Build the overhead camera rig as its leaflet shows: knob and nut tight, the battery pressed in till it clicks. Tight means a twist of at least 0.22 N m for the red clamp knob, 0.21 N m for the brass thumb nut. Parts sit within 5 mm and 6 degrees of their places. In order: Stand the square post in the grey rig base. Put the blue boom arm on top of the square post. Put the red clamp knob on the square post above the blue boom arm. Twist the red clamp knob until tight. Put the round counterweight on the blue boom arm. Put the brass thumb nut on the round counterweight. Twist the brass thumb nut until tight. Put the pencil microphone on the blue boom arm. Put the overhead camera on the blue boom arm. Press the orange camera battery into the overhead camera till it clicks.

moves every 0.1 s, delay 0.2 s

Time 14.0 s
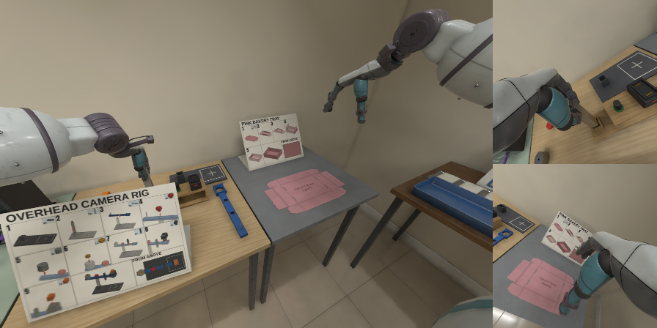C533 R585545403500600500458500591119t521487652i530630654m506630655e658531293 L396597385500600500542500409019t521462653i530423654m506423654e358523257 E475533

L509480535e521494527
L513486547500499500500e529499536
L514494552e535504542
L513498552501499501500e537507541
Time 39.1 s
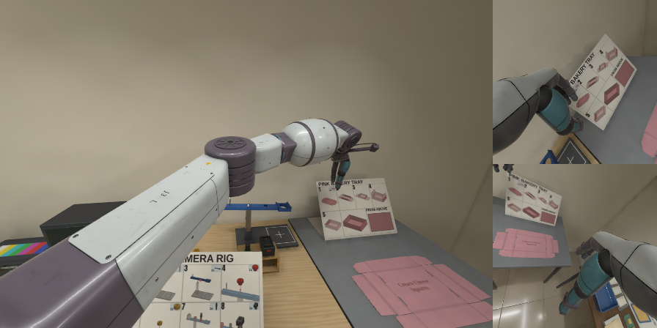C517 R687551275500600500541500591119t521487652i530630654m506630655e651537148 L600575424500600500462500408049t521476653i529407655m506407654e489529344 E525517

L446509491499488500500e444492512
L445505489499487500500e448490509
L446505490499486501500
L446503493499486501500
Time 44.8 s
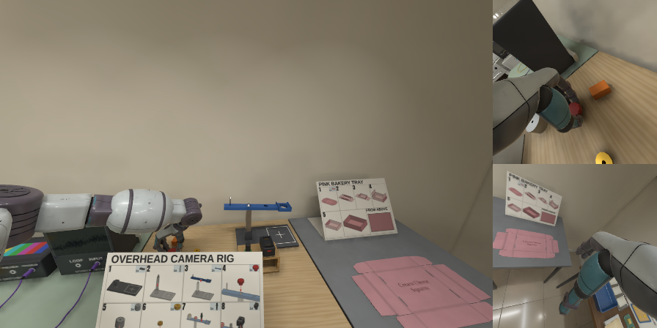C517 R687551275500600500541500591119t521487652i530630654m506630655e652537148 L414650403500600500600500493030t522467653i530417655m505416654e367552326 E525517

L501489500e501494501
L502478500500499501500
L506463502500498500500
L511452503500496500500
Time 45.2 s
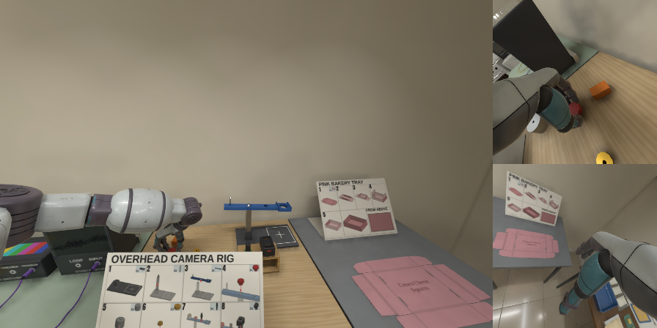C517 R687551275500600500541500591119t521487652i530630654m506630655e652537148 L414647403500600500600500493030t522468653i530418655m506417654e366550326 E525517

L516449504500495500500e506485505
L520452505499495501500e513482510
L526453508499495501500
L531453511499495500500
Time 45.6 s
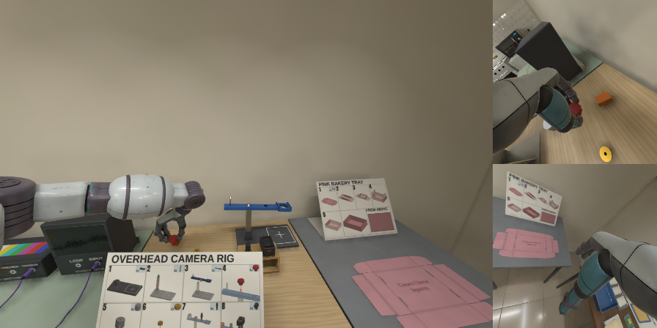C517 R687550275500600500541500591119t521487652i530630654m506630655e652537148 L419627404500600501600500499030t522468653i530418655m506417654e368544328 E525517

L533458511499495500500e527481518
L534458511500495501500e533467519
Re500499500 L536460512500494501500e540456518
L539461513500494500500e543459517
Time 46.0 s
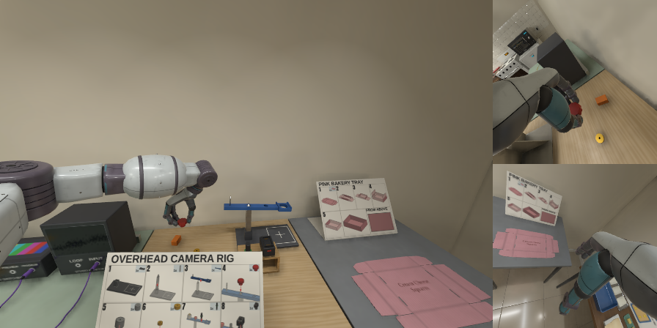C517 R687551275500600500541500591119t521487652i530630654m506630655e652537148 L432608408500600500600500507030t522468653i530418655m506417654e380534335 E525517

L540466512499494500500e544467515
L542466514500494500500e548470515
L543469515500494501500e549476513
L544471515500495501500e552481513
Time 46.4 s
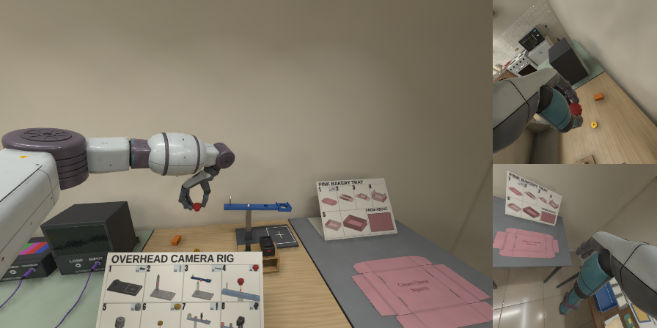C517 R687551275500600500541500591119t521487652i530630654m506630655e652537148 L449592414500600500599501516030t522468653i530418655m506417654e399519342 E525517

L545475514500495500500e553481510
L546478513500495500500e555481507
L547483512500495500500e557485505
L549489512501495500500e560490504
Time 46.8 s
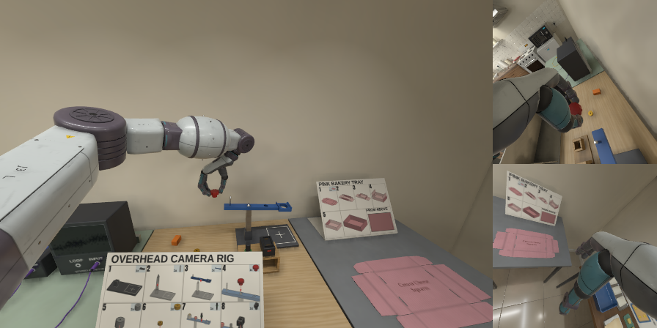C517 R687551275500600500541500591119t521487652i530630654m506630655e652537148 L468580420499600499597501525030t522468653i530418655m506417654e422511346 E525517

L550497514501495500500t503479494e564500505
L549506515500495500500e565510504
L541520513500495500500e557520505
L531531509501496500500e541525505
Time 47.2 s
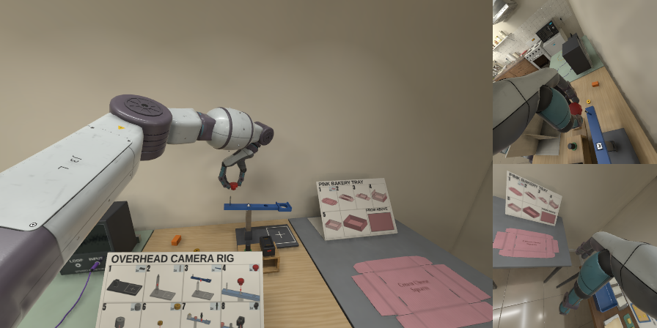C517 R687551275500600500541500591119t521487652i530630654m506630655e652537148 L489576426499600499595501532030t522468653i530418655m506417654e450511348 E525517

L518535504501497500500e522523504
L508531501501498500500
L501522499
L500514499
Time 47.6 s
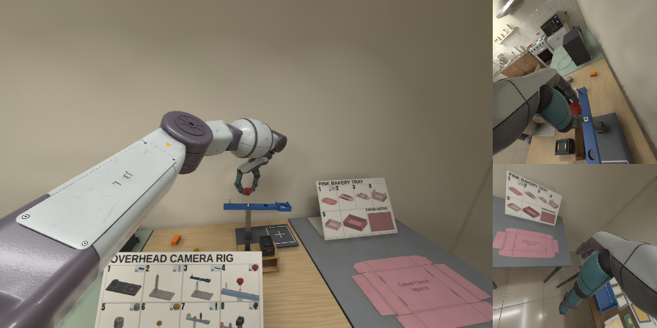C517 R687551275500600500541500591119t521487652i530630654m506630655e651537148 L501587428498600499593502537030t522467653i530418655m506417654e461518349 E525517

L500508499
L501504499
L501501500500499500500
hold
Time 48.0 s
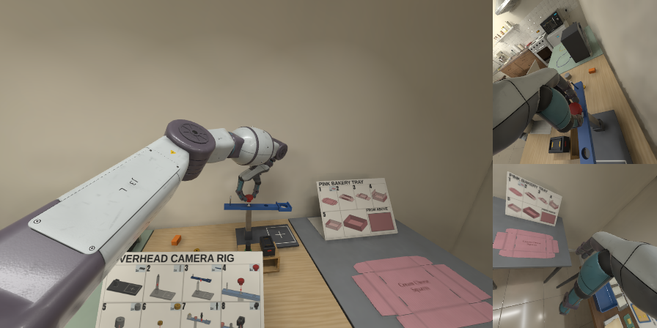C517 R687550275500600500541500591119t521487652i530630654m506630655e652537148 L501595428499600499592502538030t522467653i531418655m506417654e462522350 E525517

hold
L498501499500498500500
L497503498500496500500
L498505499500496500500
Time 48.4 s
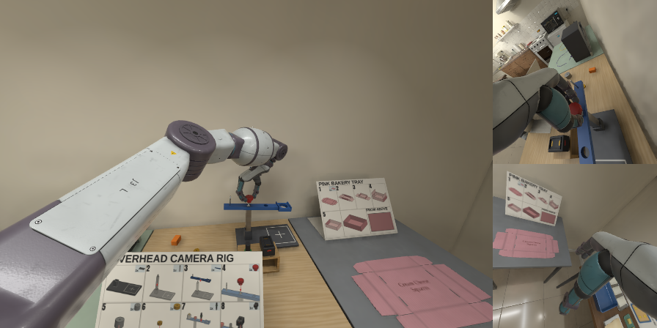C517 R687551275500600500541500591119t521487652i530630654m506630655e652537148 L502595428498600499592502539030t522467653i531418655m506417654e462523350 E525517

L498506500
L499507500500499499500
L500507500
L500507499500499500500
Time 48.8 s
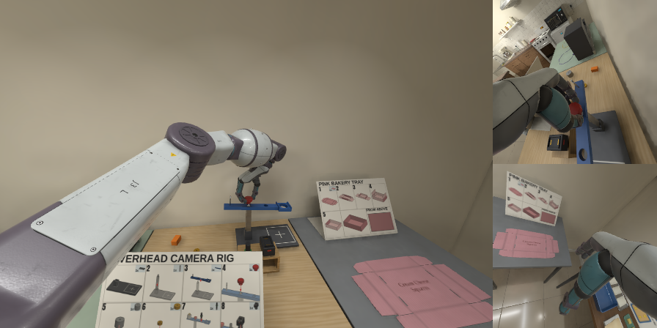C517 R687551275500600500541500591119t521487652i530630654m506630655e652537148 L500597428499600499590502543030t522467653i531418655m506417654e461524351 E525517

hold
hold
hold
L500502501
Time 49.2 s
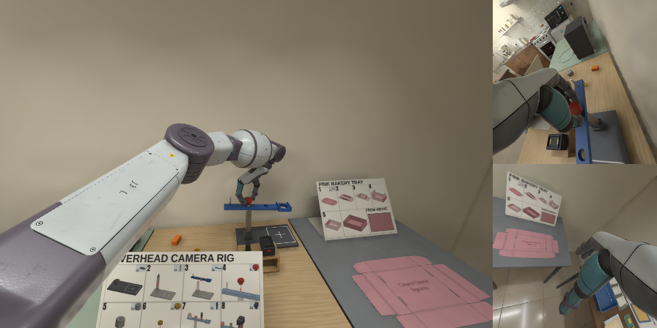C517 R687551275500600500541500591119t521487652i530630654m506630655e652537149 L501597428499600500590501544030t522467653i531418655m506417654e461524351 E525517

L499498501
L499495501
L500493501
L500494499
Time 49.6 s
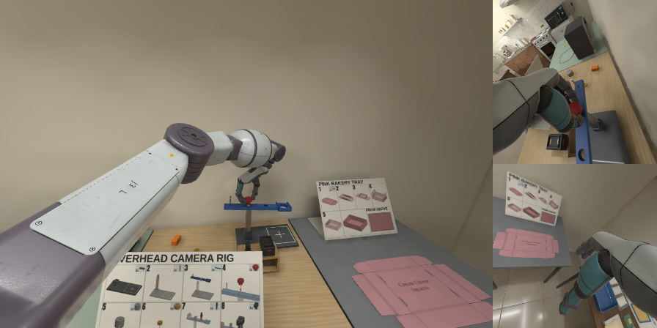C517 R687551275500600500541500591119t521487652i530630654m506630655e652537148 L500596428499600500590501544030t522467653i531417655m506417654e460524351 E525517

L500497499
hold
L500500500
L500500500
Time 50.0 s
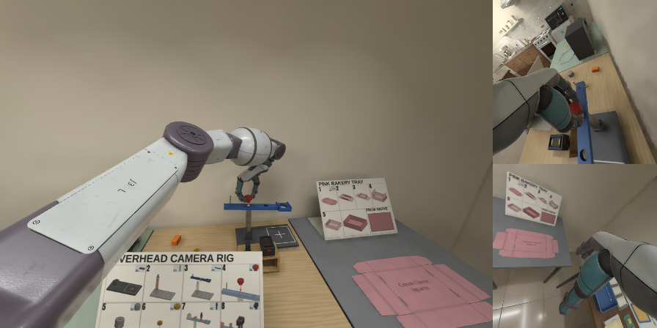C517 R687550275500600500541500591119t521487652i530630654m506630655e652537148 L500594428499600500590501544030t522467653i531417655m506417654e461523351 E525517

hold
hold
L502502501500501500500
L504505502500502500500
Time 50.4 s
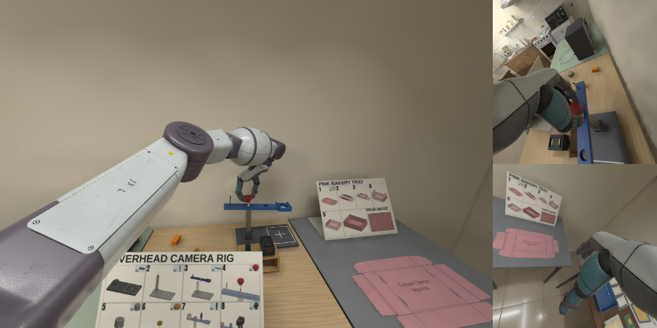C517 R687550275500600500541500591119t521487652i530630654m506630655e652537148 L500594428499600500590501544030t522467653i531417655m506417654e461523351 E525517

L503507501
L501506500
L499503499e499497499
L498501498
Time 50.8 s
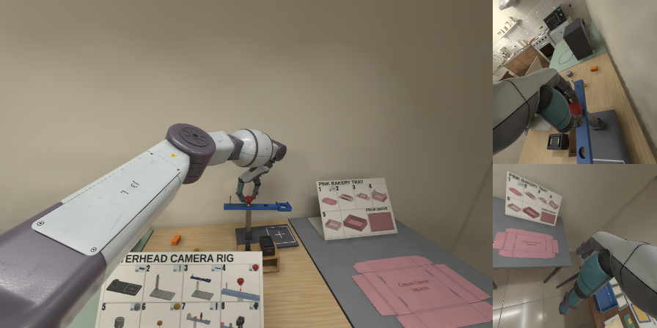C517 R687551275500600500541500591119t521487652i530630654m506630655e652537148 L501597428499600499590501543030t522467653i531417655m506417654e461525351 E525517

L498501497
L498501497
L498500498
L499501498
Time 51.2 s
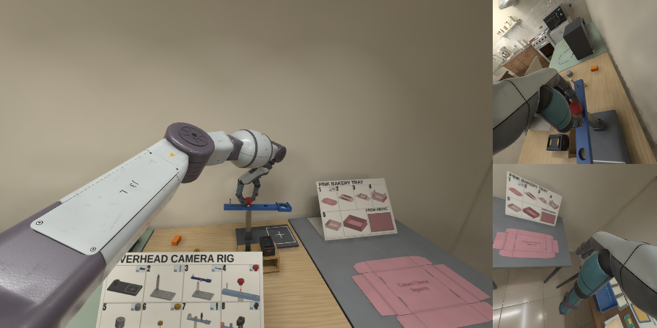C517 R687551275500600500541500591119t521487652i530630654m506630655e652537148 L501597427499600500590501543030t522467653i531417655m506417654e460524351 E525517

L500501499
L501501501
L501503502
L502504502
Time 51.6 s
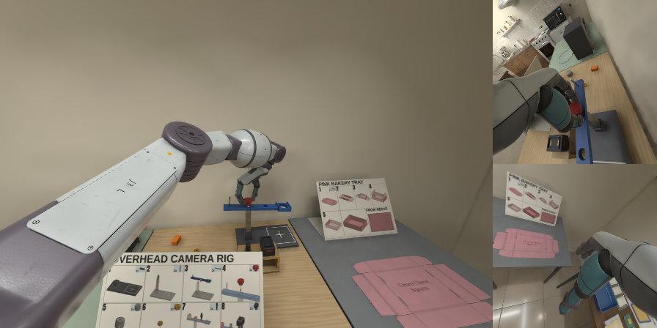C517 R687551275500600500541500591119t521487652i530630654m506630655e652537148 L501598427499600500590501543030t523467653i531417655m506417654e460524351 E525517

L501503501
hold
hold
hold
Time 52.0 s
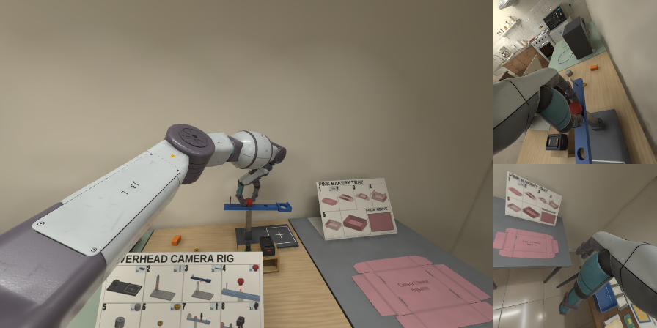C517 R687551275500600500541500591119t521487652i530630654m506630655e652537148 L501599428499600500590501543030t523467653i531417655m506417654e461525351 E525517

L501501501500522500500t503481495i498514496
L501501501500543500500t502482495m500506498e472471497
L501501499500552500500t502483496i499513497
L500501498499552500500t501483496m501505499
L501501499499553500500e443494498
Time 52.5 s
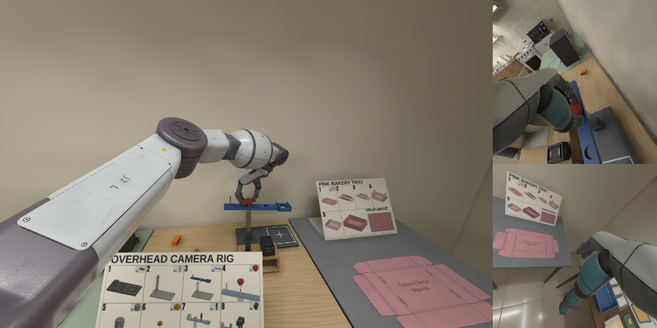C517 R687551275500600500541500591119t521487652i530630654m506630655e652537148 L501599428499600500600501504030t523468653i529417655m506417654e451516350 E525517

L501501500500553499500e435504498
L501501500500552498500t500484496
L501501500499552498500e441499490
L501501498499553499500
